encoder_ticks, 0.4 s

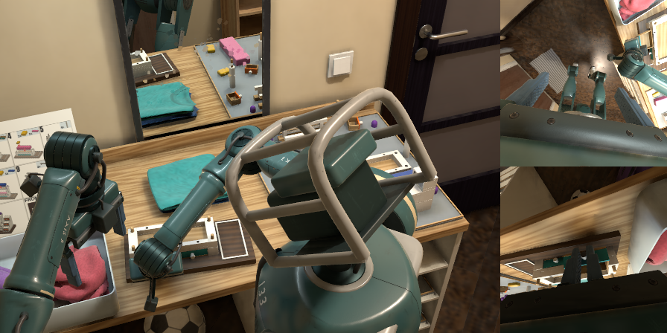R joints 84 22 -108 97 -122 91 -46, 485 -140 80, 31 -41 -86, 79 61 0, 10. L joints 111 26 -72 93 -68 115 -106, 406 95 435, 0 0 -100, 0 -100 0, 110. Torso joints 407. Base. Camera -135 588 1205, 35 -67 -65, -89 -45 -1
3000,2296,815,3152,665,3086,1522,10,3312,2348,1224,3104,1276,3352,846,110,407,0,0,2048

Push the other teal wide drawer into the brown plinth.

2995,2301,810,3144,658,3074,1517,0,3312,2348,1224,3104,1276,3352,846,110,407,0,0,2048
